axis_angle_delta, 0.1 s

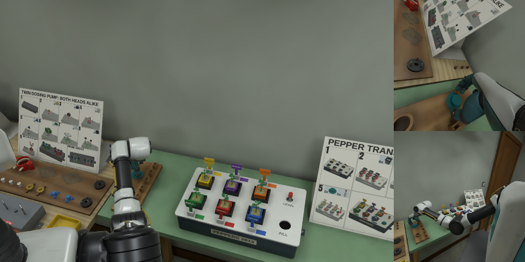R 650 -125 51, 0 0 -100, 96 29 0, 42, tips 15 18 124, 24 75 125, 7 76 126, -10 40 66, -22 39 59. Base. Camera -327 -278 997, 78 -8 -63, -14 -99 -6

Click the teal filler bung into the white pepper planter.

position: 0.0 0.0 -0.6; rotation: 0.12 -0.99 -0.09 0.1; gripper: 4.2; thumb: 0.0 0.0 0.0; index: 0.0 0.1 0.0; ring: 0.0 0.0 0.0; little: 0.0 0.0 0.0
base: 0.0 0.0 0.0
